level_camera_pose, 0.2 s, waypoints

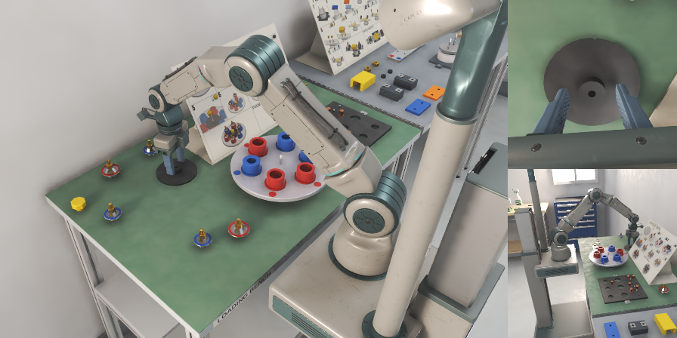R -221 854 1034, 1 100 -1, 36 0 93, 53. Base. Camera 885, 0 64 76, 100 0 0
R445714509501600499536500593053 B500500500

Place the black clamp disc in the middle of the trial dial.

R445716509501600500536500593042
